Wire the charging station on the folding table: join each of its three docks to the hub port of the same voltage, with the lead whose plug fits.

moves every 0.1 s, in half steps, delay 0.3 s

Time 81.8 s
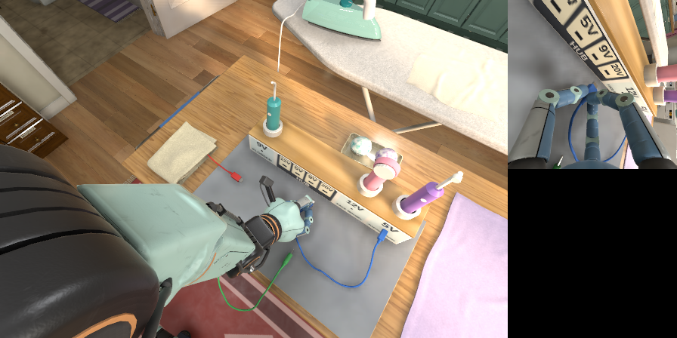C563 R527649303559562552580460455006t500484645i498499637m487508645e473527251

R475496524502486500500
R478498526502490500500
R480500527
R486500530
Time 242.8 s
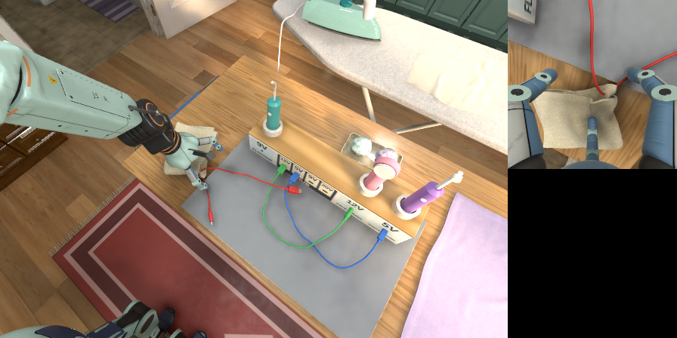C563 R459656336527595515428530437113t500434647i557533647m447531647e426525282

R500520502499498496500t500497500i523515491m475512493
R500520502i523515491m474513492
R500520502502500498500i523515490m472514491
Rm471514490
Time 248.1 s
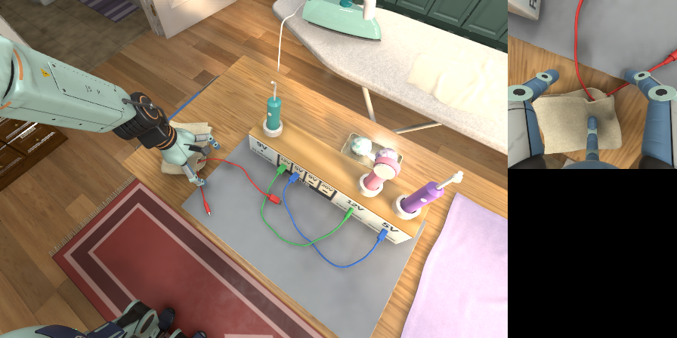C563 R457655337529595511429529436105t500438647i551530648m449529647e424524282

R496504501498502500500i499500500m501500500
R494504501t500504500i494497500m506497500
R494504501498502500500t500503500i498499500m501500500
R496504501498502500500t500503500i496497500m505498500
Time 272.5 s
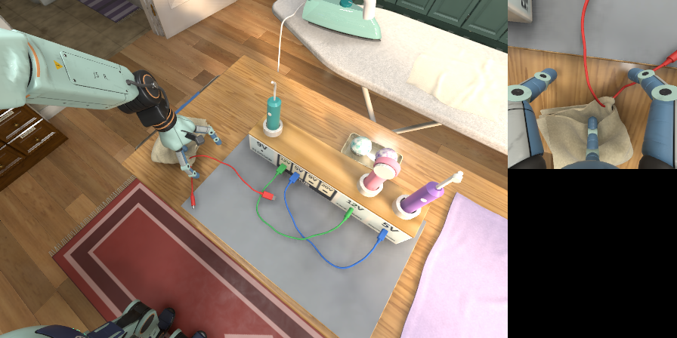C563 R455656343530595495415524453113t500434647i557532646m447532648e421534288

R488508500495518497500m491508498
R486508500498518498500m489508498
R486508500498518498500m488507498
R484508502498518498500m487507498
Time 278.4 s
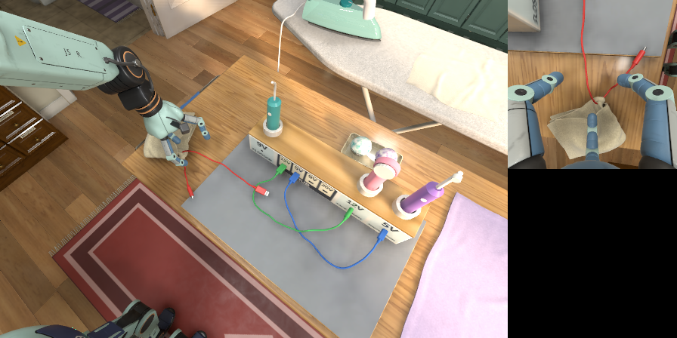C563 R452644342528596493412523457088t500445647i543525646m455526646e419525284

R527496476504504514500t500503500i495497500m505497500
R527498476506504513500t500508500i489494499m511494499
R529498475506504513500t500505500i498499500m503499500
R529496477504504514500t500505500i499499500m502499500
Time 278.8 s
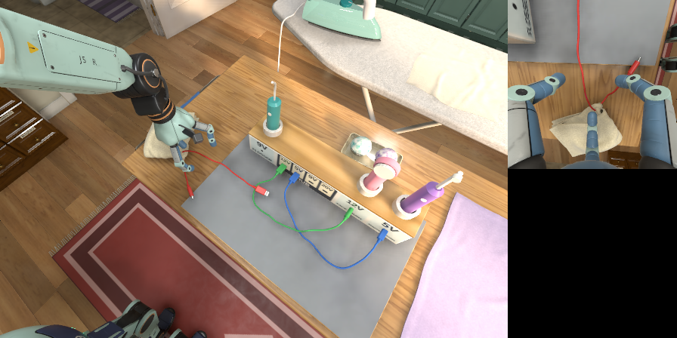C563 R458643337519598495409515460079t500450647i539523646m460523646e425522280

R529496477504504512500t500505500
R529498475504504512500t500505500i498499500m502498500
R527498476504504514500t500505500
R525500478504504514500t500505500
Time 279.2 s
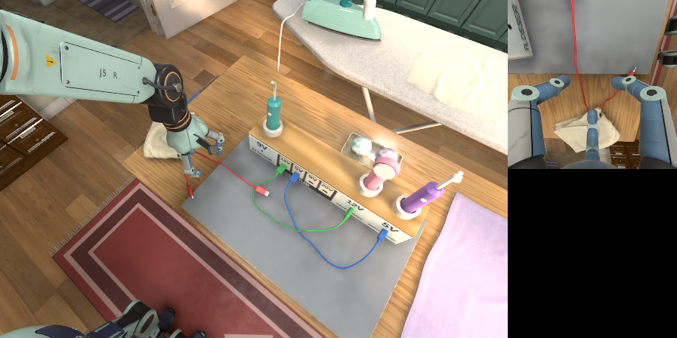C563 R464642332509600498407508464068t500456647i535520646m465520646e431520276

R516500485503502508500t500504499i495497499m505497499
Rt500502500i499499500m501500500
R500500500t500505499i494496499m507497499
R500500500t500500501i502501501m499501501
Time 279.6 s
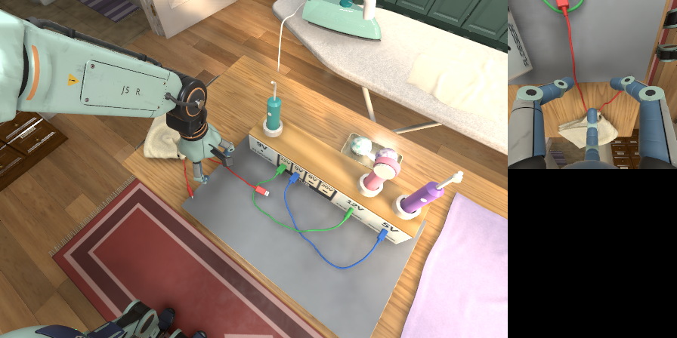C563 R468642327501600501406501466060t500462646i532519646m467518646e436519273

Ri502501501m498501501
hold
Rt500499500
hold
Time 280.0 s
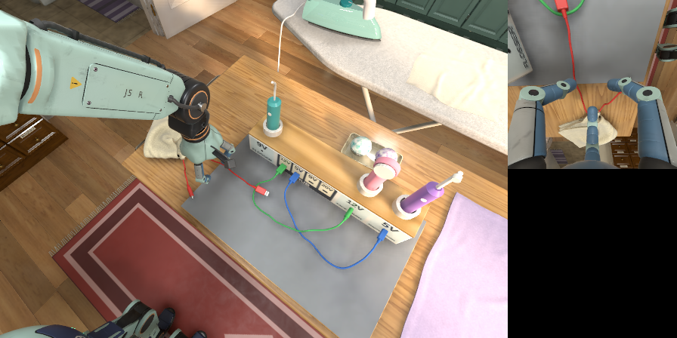C563 R468642327501600501406501466056t500463647i531518646m469518646e436519273

hold
R498500500504514499500t500501500
R498500498508530497500i498499500m502499500
R496500499510536497500i499500500m501500500
R496500499510534497500t500501500i498499500m502499500
R496500499512534496500i499500500m501500500
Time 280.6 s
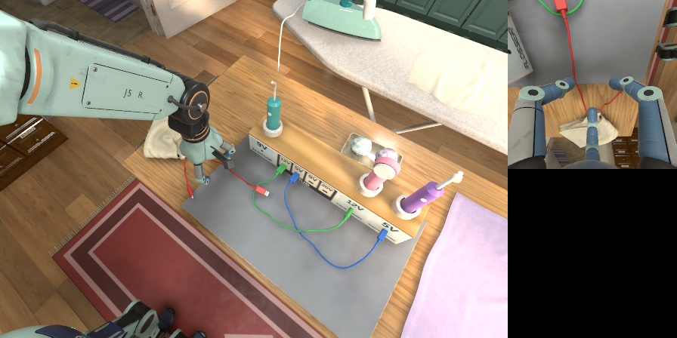C563 R468642327502600503404503473059t500463647i532518647m468519647e435518272

R496500501512534498500t500501500i498499500m501499500
R496498499512534498500i499500500
R496500499510534498500t500501500i498499500m501499500
R496500499512534500500t500501500i500499500
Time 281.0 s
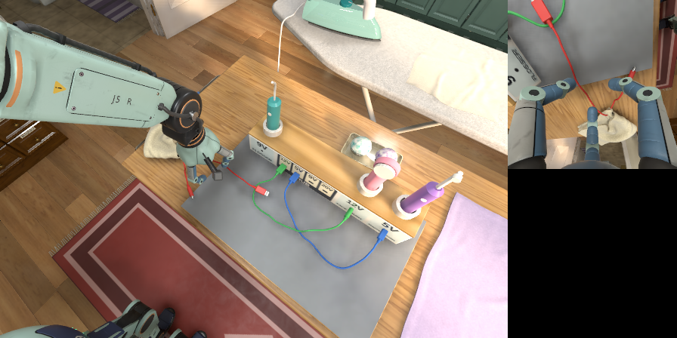C563 R467642327506599510400506499056t500464647i531518647m469518647e434515270

R498500500512534500500t500501500i499499500m501499500
R498500498512534500500t500501500i501500500
R496502499512534502500t500501500i498499500m501499500
R494500499512534502500t500501500i499500500
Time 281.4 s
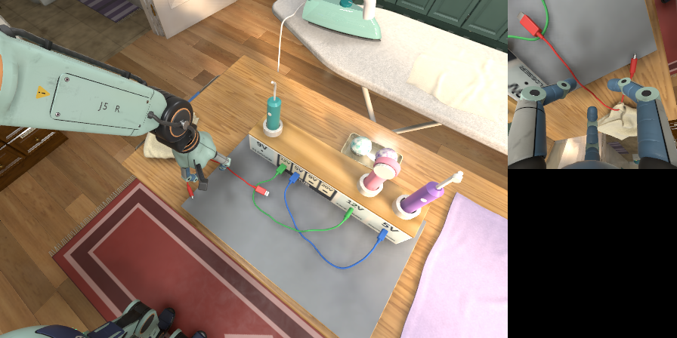C563 R467642327510598517403506525053t500465647i529517647m470517647e433513269

R496500499512534502500t500501500i498499500m502499500
R496500499515534504500t500501500i500500499m501500500
R496500499515532504500t500501500i499499500m501500500
R496500501515532504500t500501500i500500501
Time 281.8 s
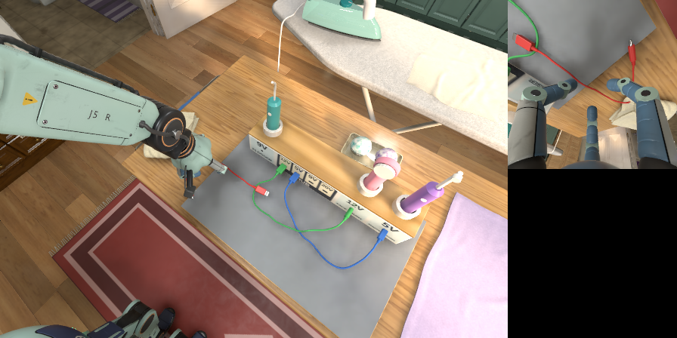C563 R466642327514596523413501550051t500466647i528516647m471516647e432511268

R496500501515532506500i500500501
R498500498513532506500t500501500
R498500498513532506500i498499499
R496502499511524504500t500501500i499499499m501499500
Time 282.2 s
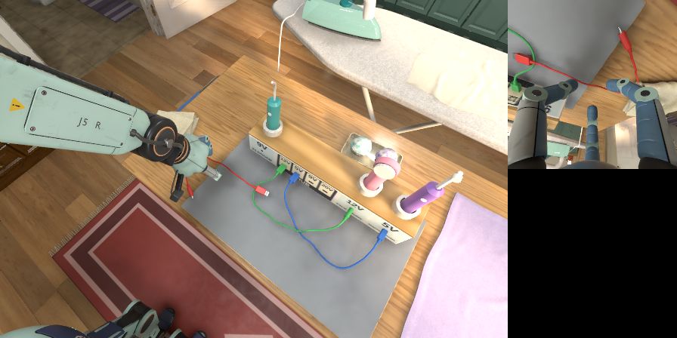C563 R465642328518594529428492569049t500467647i528516647m472516647e431510267

R496502501507512503500t500501500
hold
R500500500
hold
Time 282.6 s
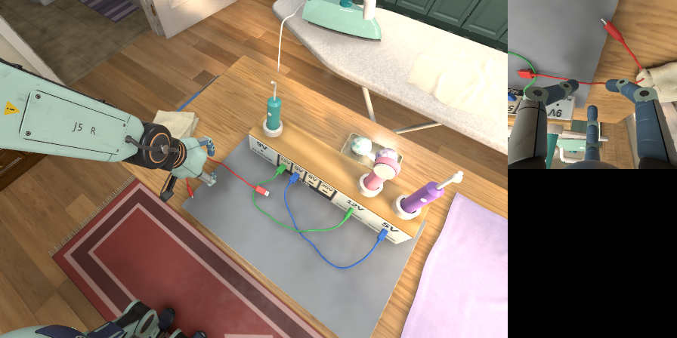C563 R465642327520592534443482581047t500468647i527515646m473516647e431510267

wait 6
R498500500508500499500
R496500499514500498500t500504499i496498499m505497499
R496500499516504500500t500501500i500501500m501500500
R494500499518510501500t500506498i493497498m507496498
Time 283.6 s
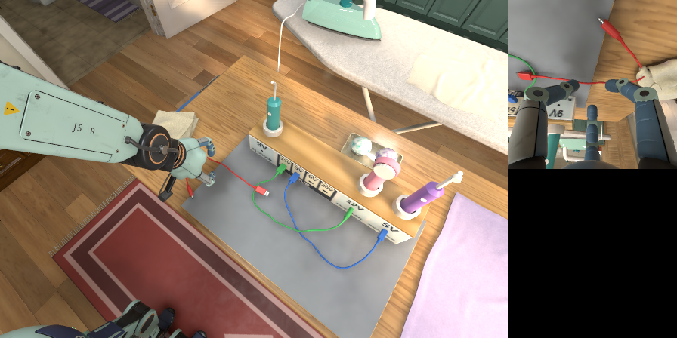C563 R465642328520592535444481581046t500469647i527515646m473515647e431509267

R494500499517518506500t500500501i500500501m499501501
R496500499513524508500t500499500m499500500
R496500499511526508500t500498501m497502501
R495500497511528508500
